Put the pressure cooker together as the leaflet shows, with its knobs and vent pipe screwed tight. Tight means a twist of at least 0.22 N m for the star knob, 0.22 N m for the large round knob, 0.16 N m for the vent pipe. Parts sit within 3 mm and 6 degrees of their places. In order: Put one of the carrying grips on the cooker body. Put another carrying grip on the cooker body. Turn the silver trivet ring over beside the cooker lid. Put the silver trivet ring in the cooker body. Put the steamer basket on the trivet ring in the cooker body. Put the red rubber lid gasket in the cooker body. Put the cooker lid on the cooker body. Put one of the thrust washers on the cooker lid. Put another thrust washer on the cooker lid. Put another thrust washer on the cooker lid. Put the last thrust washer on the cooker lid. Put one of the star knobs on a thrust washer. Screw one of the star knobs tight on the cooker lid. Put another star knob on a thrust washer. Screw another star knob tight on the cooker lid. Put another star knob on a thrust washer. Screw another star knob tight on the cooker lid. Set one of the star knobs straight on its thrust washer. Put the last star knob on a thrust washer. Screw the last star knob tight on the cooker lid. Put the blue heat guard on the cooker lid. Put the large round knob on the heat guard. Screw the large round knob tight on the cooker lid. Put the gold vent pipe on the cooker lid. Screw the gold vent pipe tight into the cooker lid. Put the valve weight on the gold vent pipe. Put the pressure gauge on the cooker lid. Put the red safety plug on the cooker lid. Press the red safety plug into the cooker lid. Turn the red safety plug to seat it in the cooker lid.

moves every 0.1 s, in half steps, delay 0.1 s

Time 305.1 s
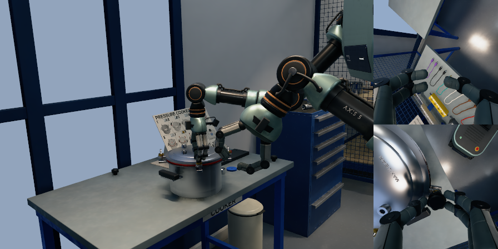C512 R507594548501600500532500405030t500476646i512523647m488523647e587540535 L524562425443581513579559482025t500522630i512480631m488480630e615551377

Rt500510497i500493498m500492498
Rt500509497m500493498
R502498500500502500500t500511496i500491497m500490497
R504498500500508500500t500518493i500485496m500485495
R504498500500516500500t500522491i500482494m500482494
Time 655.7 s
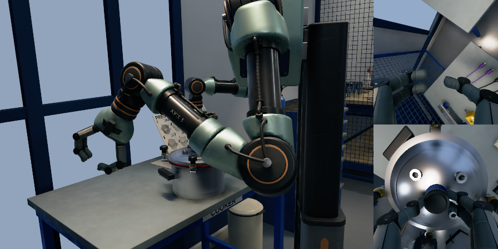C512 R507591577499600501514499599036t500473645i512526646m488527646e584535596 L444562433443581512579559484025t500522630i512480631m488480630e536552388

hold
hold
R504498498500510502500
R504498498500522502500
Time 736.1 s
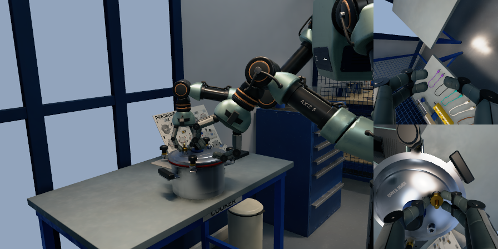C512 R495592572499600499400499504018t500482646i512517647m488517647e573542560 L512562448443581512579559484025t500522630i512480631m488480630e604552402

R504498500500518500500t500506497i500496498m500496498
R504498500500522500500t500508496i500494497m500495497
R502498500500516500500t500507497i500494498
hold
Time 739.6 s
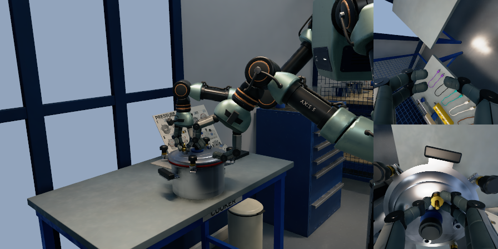C512 R496592570498600500430499572014t500484645i512516646m488516646e574542559 L512562448443581512579559484025t500522630i512480631m488480630e604552402

R502496500500536500500t500521490i500483493m500483493
R502496500500538500500
R502496500500536500500t500519491i500485494m500485494
R502496500500522500500t500515494i500488496m500488496
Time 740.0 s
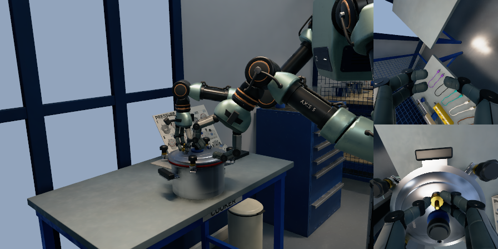C512 R495592570499600500452499588015t500484645i512515646m488516646e573541559 L512562448443581512579559484025t500522630i512480631m488480630e604552402

hold
hold
Ri500488495
R502496500500502500500
R502496500500514502500
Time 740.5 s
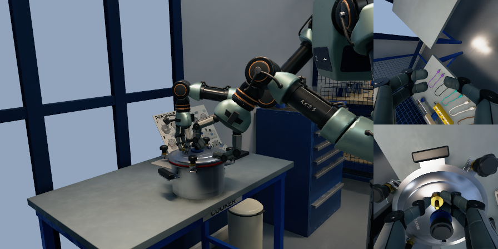C512 R495592570499600500458499591015t500483645i512516646m488516646e573541559 L512562448443581512579559484025t500522630i512480631m488480630e604552402

R502496500500528502500
R502496500500536500500
R502496500500538500500
R502496500500536500500
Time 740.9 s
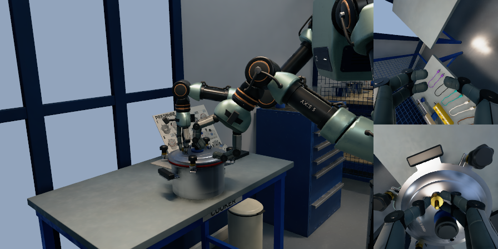C512 R495592570499600501477499597015t500483645i512516646m488516646e573541559 L512562448443581512579559484025t500522630i512480631m488480630e604552402

R502496500500534500500
R502496500500522500500
hold
hold
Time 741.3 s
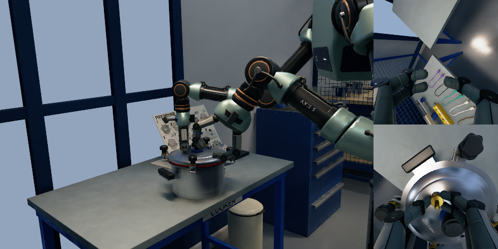C512 R495592570499600501496499600015t500483645i512516646m488516646e573541559 L512562448443581512579559484025t500522630i512480631m488480630e604552402

R502496500500514500500
R502496500500524500500
R502496500500518500500
R502496500500508502500
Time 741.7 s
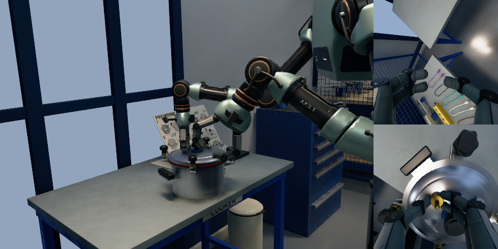C512 R495592569499600501507499600015t500483645i512516646m488516646e573541559 L512562448443581512579559484025t500522630i512480631m488480630e604552402

hold
hold
R502496500500498500500t500512496i500491497m500491497
R502494500500488500500t500504499i500497499m500497499
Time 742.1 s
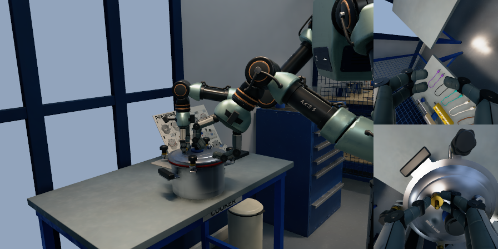C512 R495592569499600501508499600015t500483645i512516646m488516646e573541559 L512562448443581512579559484025t500522630i512480631m488480630e604552402

R502496500500452500500t500499500i500501500m500501500
R502496500500414500500t500498500i500502500m500502500
R504496500500392500500t500497500i500503500m500503500
R506498501500390500500t500496500i500504500m500504500
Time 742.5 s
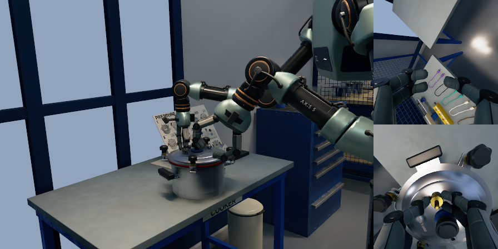C512 R495592570498600501466499594020t500481646i512518647m488518647e573541559 L512562448443581512579559484025t500522630i512480631m488480630e604552402

R506500501500392500500
R506498503500388500500
R504498504500390500500
R504498504500396500500i500501500
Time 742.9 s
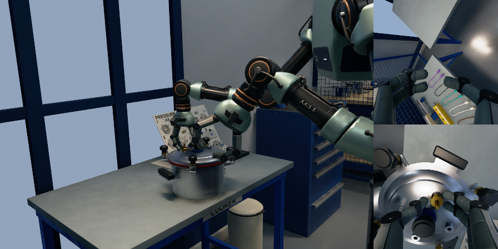C512 R496592571498600499409499541027t500477646i512521647m488522647e574542559 L512562448443581512579559484025t500522630i512480631m488480630e604552402

R502498502500434500500
R502498500500474500500t500499500
hold
hold
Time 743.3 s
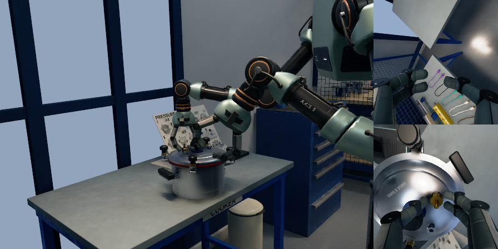C512 R495592571499600499400499503028t500477646i512522647m488522647e573542560 L512562448443581512579559484025t500522630i512480631m488480630e604552402

R504498500500500500500
hold
Rt500506500i500495500m500494500
R504498502500502500500
R504498502500504500500t500506500i500495500m500494500
R504500502500506500500t500506500i500495500m500499500
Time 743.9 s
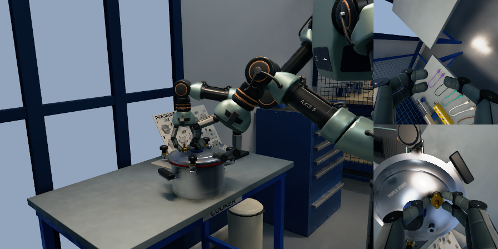C512 R496592571499600499400499504020t500481646i512518647m488518647e574542559 L512562448443581512579559484025t500522630i512480631m488480630e604552402

R502500502500512500500t500502499i500499499m500498499
R502498502500522500500t500505498i500497499m500495498
R502498502500522500500t500508496i500494498m500491497
Rt500507497i500495498m500493498
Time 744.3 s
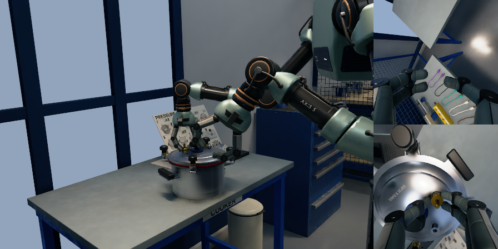C512 R496592571499600499401499515017t500483646i512517647m488517647e573542560 L512562448443581512579559484025t500522630i512480631m488480630e604552402

Ri500495498
hold
Rt500508497
R502498502500502500500t500512495i500492497m500491497
R502498500t500518492i500487495m500486495
R502498500500504500500t500519492
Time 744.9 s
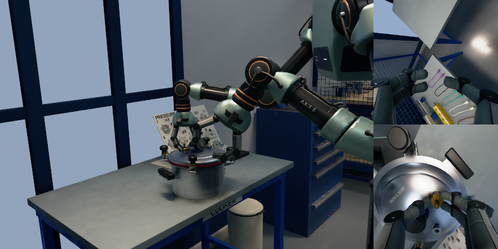C512 R496592571499600499402499518016t500483645i512516646m488516647e573541560 L512562448443581512579559484025t500522630i512480631m488480630e604552402

R502498500500508500500i500486495m500486494
R502498500500514500500t500519491
R502498500500522500500m500485494
R502496500500520500500t500520491i500486495
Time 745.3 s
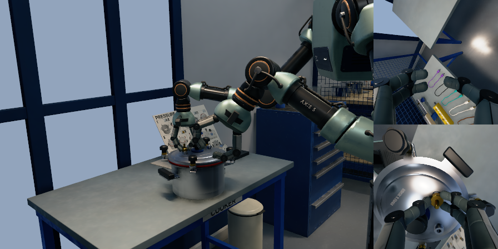C512 R496592571499600499403499526014t500484645i512516646m488515646e573541560 L512562448443581512579559484025t500522630i512480631m488480630e604552402

Rt500522489i500484494m500483493
hold
hold
R502498500500518502500
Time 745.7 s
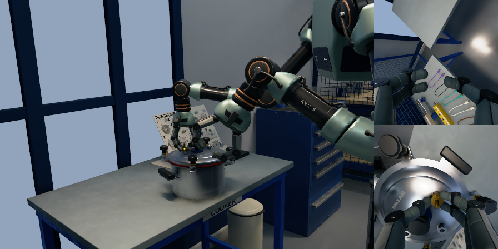C512 R496592571499600499405500532014t500484645i512515646m488515646e573541559 L512562448443581512579559484025t500522630i512480631m488480630e604552402

R502498500500530502500
R502496500500524500500
hold
hold
